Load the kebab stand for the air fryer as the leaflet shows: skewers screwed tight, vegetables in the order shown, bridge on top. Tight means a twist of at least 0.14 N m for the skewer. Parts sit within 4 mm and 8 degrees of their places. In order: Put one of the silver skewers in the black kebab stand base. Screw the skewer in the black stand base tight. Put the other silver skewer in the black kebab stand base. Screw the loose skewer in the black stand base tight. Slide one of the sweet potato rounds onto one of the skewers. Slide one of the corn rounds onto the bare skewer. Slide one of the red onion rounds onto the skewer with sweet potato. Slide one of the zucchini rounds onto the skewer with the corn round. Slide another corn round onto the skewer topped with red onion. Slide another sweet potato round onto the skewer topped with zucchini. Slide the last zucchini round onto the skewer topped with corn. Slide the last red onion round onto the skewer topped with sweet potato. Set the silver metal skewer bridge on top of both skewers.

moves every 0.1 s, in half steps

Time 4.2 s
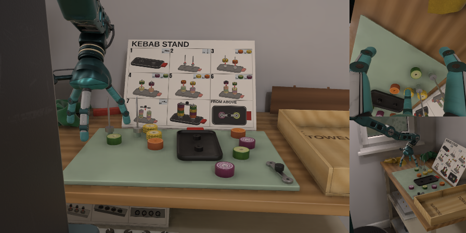C517 R451564441500600500502500600148t500416653i573542653m427542653e456482398

hold
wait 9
R500500500500504500500t500506500i495497500m505497500
R500500500500510500500t500512500i490494500m510494500
R501500501500516500500t500511500i490494500m510494500
R501502501500520500500t500509500i491495500m509495500
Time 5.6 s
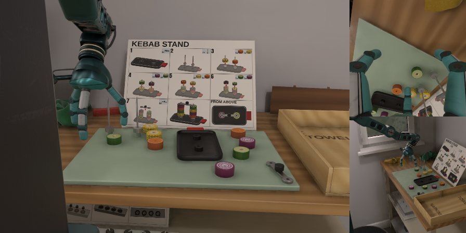C517 R451564441500600500511500599127t500428653i562536653m438536653e456482398

R501502501500526500500t500506500i491495500m509495500
R501502501500530500500t500505500i491495500m509495500
R501500501500532500500t500505500i491495500m509495500
R500500503500532500500t500507500i491495500m509495500
R500502503500532500500t500508500i490494500m510494500
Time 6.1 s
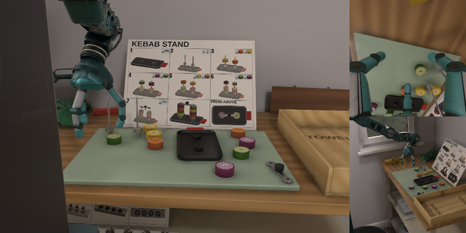C517 R451565442501600500537500593100t500438653i549528653m451528653e459483397

R501502501501532501500t500508500i490494500m510494500
R501502501501534501500t500508500i490494500m510494500
R503500503500534500500t500508500i490494500m510494500
R504496504500532500500t500508500i489494500m511494500
R504492504500532500500t500509500i489494500m511494500
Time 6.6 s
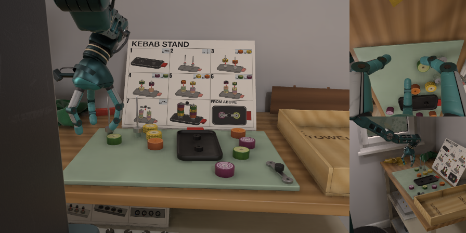C517 R452564443501600500562500578067t500451653i533519653m467519653e462488393

R506490503500532500500t500512500i489493500m511494500
R506488503501532501500t500512500i495497500m505497500
R506488503501532501500t500513499i495497499m505497499
R506488503500532500500t500513499m504498499
R506488503500534500500t500504499i493496498m507496498
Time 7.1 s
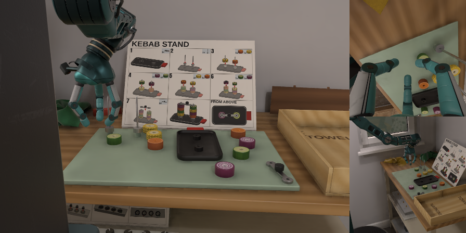C517 R453561443501600500582500557040t500470652i524514652m476514652e464493388

R507488504500534500500t500512495i480488491m520488491
R507488504500532500500t500503500i500500501m500500501
R507484504500532500500t500509498i493496497m508496497
R508484506501532501500t500498503i510506504m490506504
R511480508500532500500
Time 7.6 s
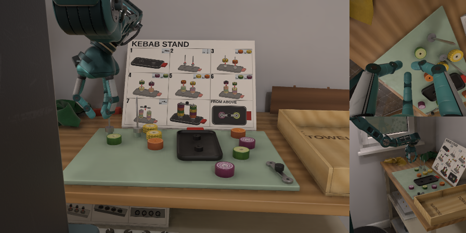C517 R455557445500600500595500531026t500476651i518510651m483510651e466497384

R513478513500532500500t500496502
R514478514500534500500
R514480511500534500500
R514480511500532500500
R514480511500532500500
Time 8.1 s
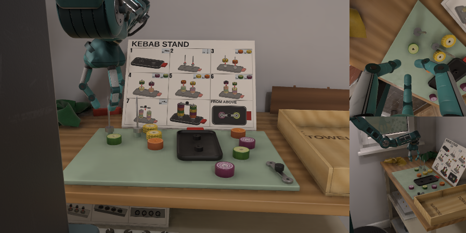C517 R459552448500600499600500502036t500474653i523513652m477513652e468498383

R513478513500532500500
R513478513500532500500
R513478513500532500500
R516480513501534499500
R517480514501534499500
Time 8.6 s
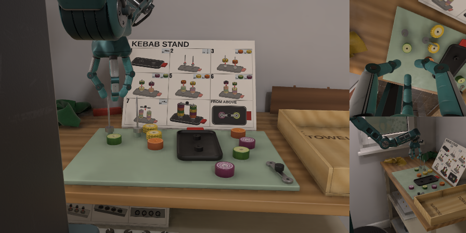C517 R463547451500600500596499472036t500474653i523513652m477513652e469499382

R518484521500532500500
R521488527501532501500
R524492533500532500500
R528494537501532499500
R528494540501532499500
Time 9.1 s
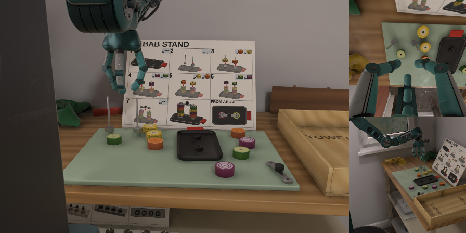C517 R469544459500600500584500446036t500474653i523513652m477513652e471496385

R530494538500532500500
R524494533500528500500
R521494527501524499500
R514496520501518499500
R510498516500514500500
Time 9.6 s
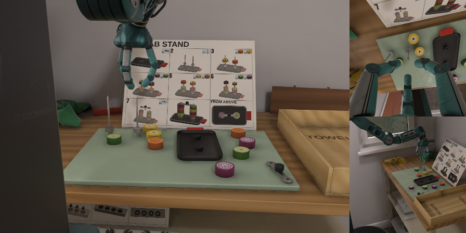C517 R474543466500600499571499429036t500474653i523513652m477513652e473491389

R506500508
hold
hold
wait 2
R499508499e500512497
R500522500e500524497
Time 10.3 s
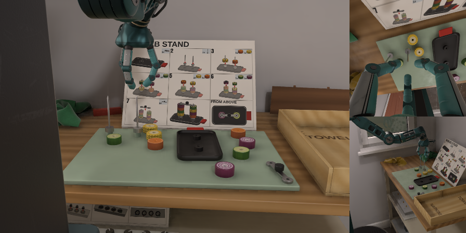C517 R475543467500600499569500428036t500474653i523513652m477513652e474491390

R500538500e500540497
R501548501e499546499
R500558500e500550497
R500556500e500548497
R500550500e500548497
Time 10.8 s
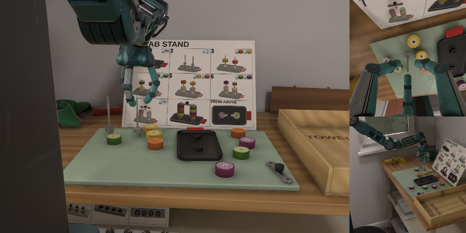C517 R475556467500600499569499428036t500474653i523513652m477513652e474502389

R500546500e499548499
R500546500e499548499
R500546500e499548499
R500542500e499548499
R500532500e500546500
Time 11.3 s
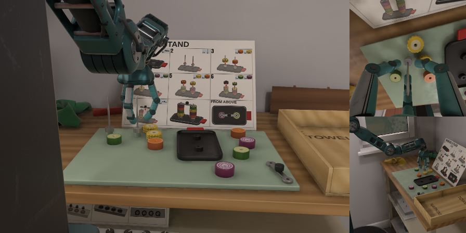C517 R475568467500600499569500428036t500474653i523513652m477513652e474515389

R500518500
hold
hold
hold
hold
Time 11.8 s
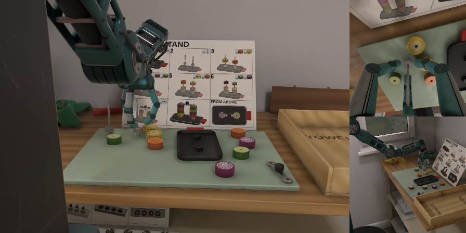C517 R475570467500600499569500428036t500474653i523513652m477513652e474518390

Rt500501500
R500502500t500503499i497498499m503499499
R500504500t500510496i489493495m511493495
R500506500t500503499i497498499m503498499
R500508500t500508497i491495496m510494496
R499508501t500495502i505503503m495503503
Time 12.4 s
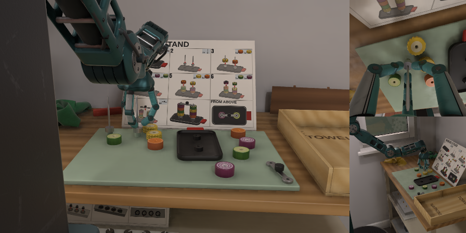C517 R475571467500600499569499428017t500482650i515508649m486508649e474518390

R499508501
R499508501
R500508500t500498501
R500506500
R501506499
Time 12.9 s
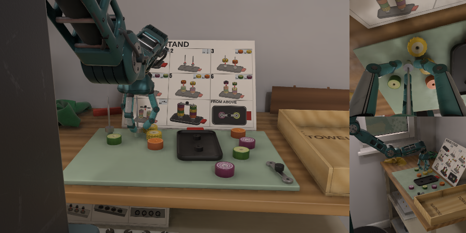C517 R474573467500600499569499428031t500476652i521512652m479512652e474518390

R501506499
R501508499
R500508500
R500510500
R500506500
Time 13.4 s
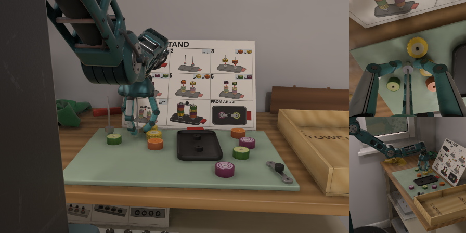C517 R475575467500600499569499428031t500476652i521512652m479512652e474518389

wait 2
Rt500503500i497498500m503498500
Rt500505500i496498500m504498500
Ri496498500m504498500
Rt500505500i496497500m504497500
Rt500505500i496497500m504497500
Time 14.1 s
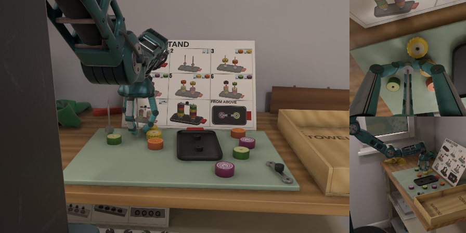C517 R475575467500600499569500428022t500481653i517510653m483510653e474518389

Rt500503499i496497498m504497498
Rt500509495i488493493m512493493
Rt500515491i480489487m520489487
Rt500517491i479488487m521488487
Rt500516492
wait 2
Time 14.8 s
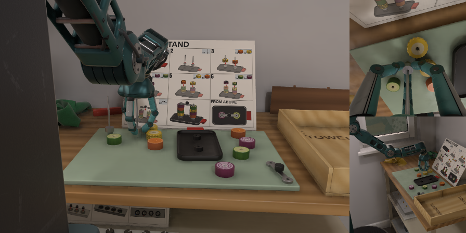C517 R475575467500600499569499428019t500482652i515509652m485509652e474518389

hold
R500494500
R500490500
R500488500
R499488499
R499486499
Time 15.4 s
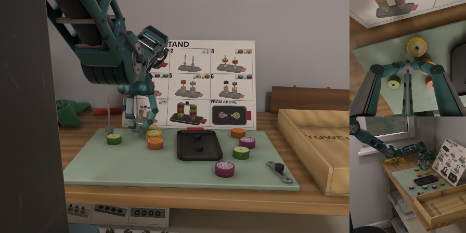C517 R475573467500600499569500428019t500482652i515509652m485509652e474518389

R499486499
R500488500
R500488500
R500486500
R499486501
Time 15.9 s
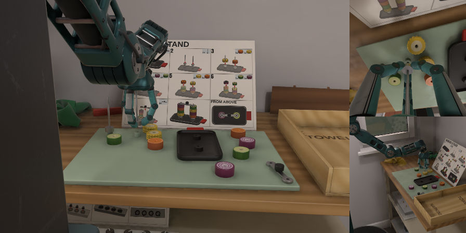C517 R475570466500600499569500428019t500482652i515509652m485509652e474518389

R499486501
R500486500
R500486500
R500488500
R500492500
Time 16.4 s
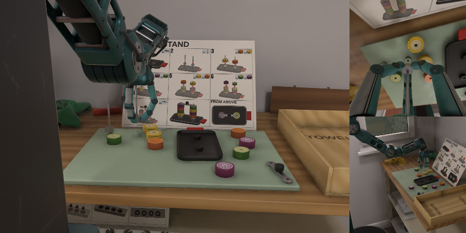C517 R474567467500600499569500428019t500482652i515509652m485509652e474518390

hold
hold
R507498496500498500500
R516498490500496500500
R525500483501494501500
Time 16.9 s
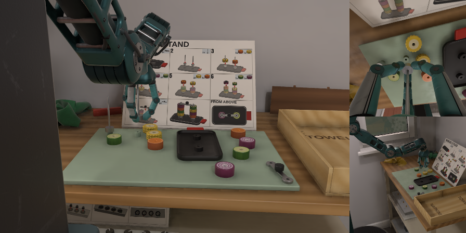C517 R476566465500600499571500429019t500482652i515509652m485509652e474518389

R534500477501492501500
R541500470500490500500
R545500466500486500500
R548502463500486500500
R551500463500486500500
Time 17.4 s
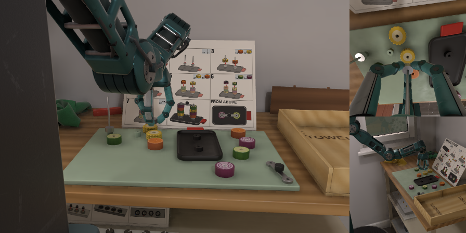C517 R487566457500600501577501437019t500482652i515509652m485509652e480521385

R551502463499486499500
R551502466500486500500
R550502468500486500500
R548500466500486500500
R547500465499486499500
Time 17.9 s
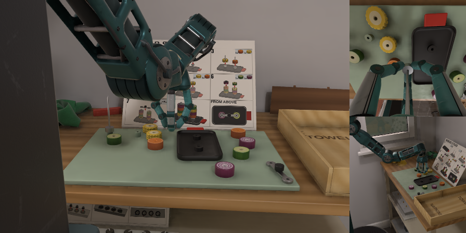C517 R500567448500600501585501447019t500482652i515509652m485509652e486523381

R548500463499486499500
R550500465500486500500
R548500466500488500500
R542500469500490500500
R537498475497490500500
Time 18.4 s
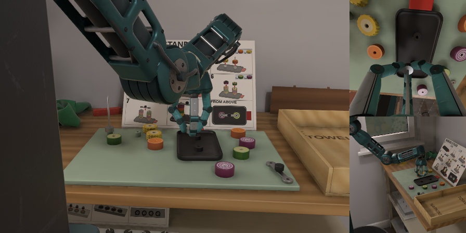C517 R512567440500600501590500457019t500482652i515509652m485509652e493523377

R527498482497492500500
R518498487500494500500
R510500493
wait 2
R500498500
R500500500
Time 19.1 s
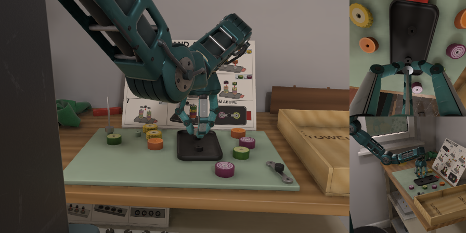C517 R516567437500600501592500460019t500482652i515509652m485509652e495522376

R501504501
R503508500
R503510500
R501512499500500497500
R500512500
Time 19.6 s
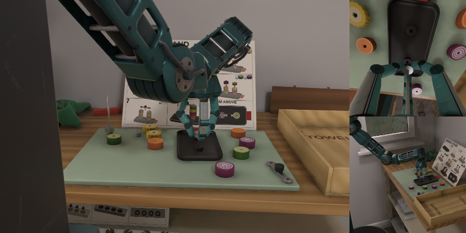C517 R516569437500600501592500460019t500482652i515509652m485509652e495522376

R500512500
hold
hold
hold
R500500500
R499502501
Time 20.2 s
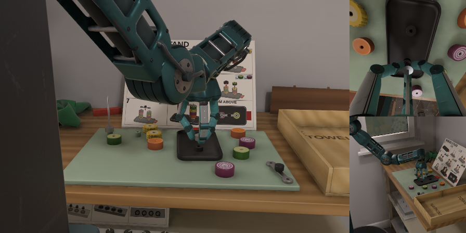C517 R516570437501600501592499460019t500482652i515509652m485509652e495523376

R497506500
R497506500
R497506500
R499506501
R500506500
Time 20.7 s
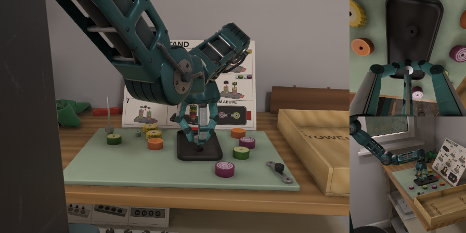C517 R516572438501600501592499460019t500482652i515509652m485509652e494523376

hold
R500502500
R500502500
R500502500
R500502500
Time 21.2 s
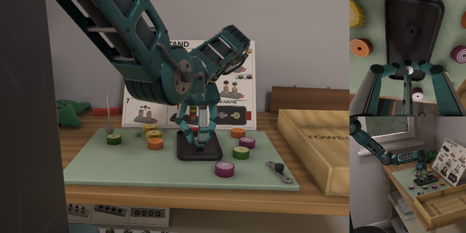C517 R516573438501600501592499460019t500482652i515509652m485509652e494523376

R500502500
R500504500
R500504500i481488488m519487488
R500504500i481488488m519487488
Ri481488488m519487488
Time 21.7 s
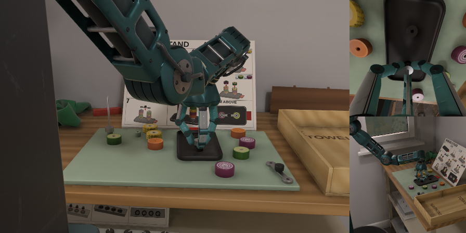C517 R516574438501600501592499460019t500482652i515509652m485509652e494523376

R500504500i481488488m519487488
Ri481488488m519487488
R500500500i481488488m519487488
Ri481488488m519487488
Ri481488488m519487488
Ri481488488m519487488
Ri481488488m519487488
Ri481488488m519487488
R500500500500502500500i481488488m519487488
R500502500500514500500i481488488m519487488
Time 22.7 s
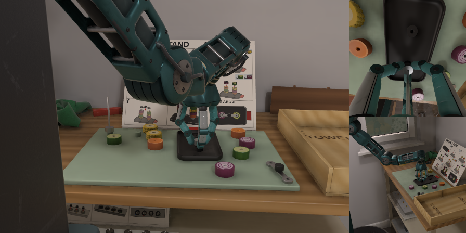C517 R516574438501600500591499459019t500482652i515509652m485509652e494523376

R500502500501528501500i481488488m519487488
R500502500501536501500i481488488m519487488
R499502501500538500500i481488488m519487488
R499502501500536500500i481488488m519487488
R499502501500536500500i481488488m519487488
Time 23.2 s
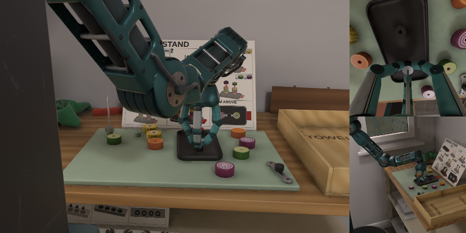C517 R516574438500600501574500433019t500482652i515509652m485509652e492527372

R500502500500536500500i481487488m519487488
R500502500501538499500i481488488m519487488
R500502500501538499500i481488488m519487488
R499502501500536500500i481488488m519487488
R499502501500536500500i481487488m519487488
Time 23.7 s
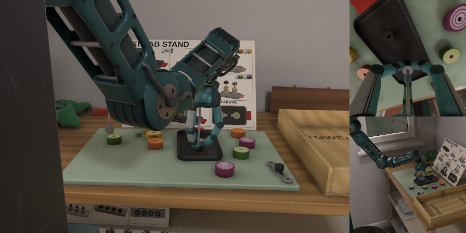C517 R516574438501600500549500413019t500482652i515509652m485509652e489531368

R500502500500536500500i481487488m519487488
R500502500500536500500i481487488m519487488
R499502501500536500500i481487488m519487488
R499502501500536500500i481487488m519487488
R500502500501536499500i481487488m519487488
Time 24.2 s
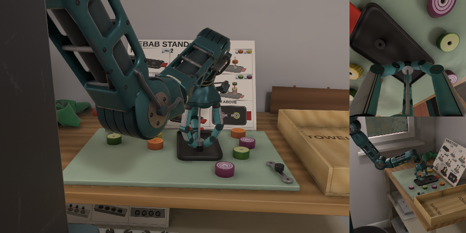C517 R516574437500600500519500402019t500482652i515509652m485509652e485533366

R500502500500538500500i481487488m519487488
R499502501500538500500i481487488m519487488
R499502501500536500500i481487488m519487488
R500502500501534499500i481487488m519487488
R500502500500522500500i481487488m519487488
